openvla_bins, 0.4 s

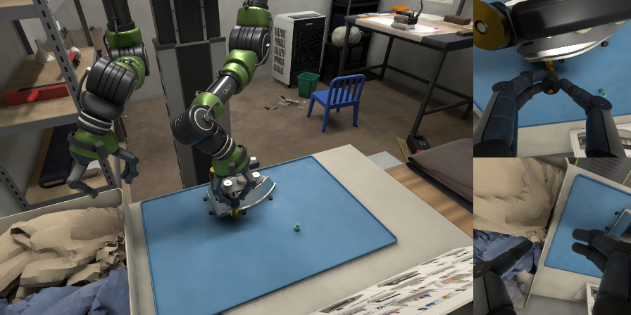R -283 66 646, 4 81 58, 73 -42 53, 58, tips 0 -38 136, 12 37 137, -12 37 137. L -5 102 754, 8 81 58, 99 -14 5, 20, tips 0 19 144, 12 -18 146, -12 -20 147. Base. Camera 1419, -4 -81 -59

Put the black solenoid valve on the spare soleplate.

128 128 128 128 128 128 117 128 128 128 128 128 128 128 128 128 128 129 130 127 128 129 11 128 128 128 128 128 128 128 128 128 128 128 128
